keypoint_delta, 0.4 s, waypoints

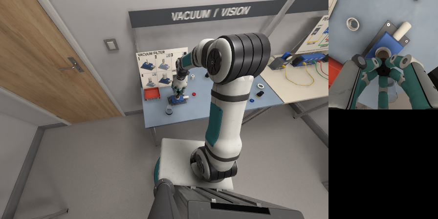R 109 668 541, 0 100 0, -6 0 -100, 21, tips 0 -19 147, 18 -6 146, 11 16 146, -11 15 146, -17 -6 147. Camera 785, 0 87 50, 100 0 0

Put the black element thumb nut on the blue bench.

R520483466503501484499500516t500510495i488504494m494490495r507490494l513502493
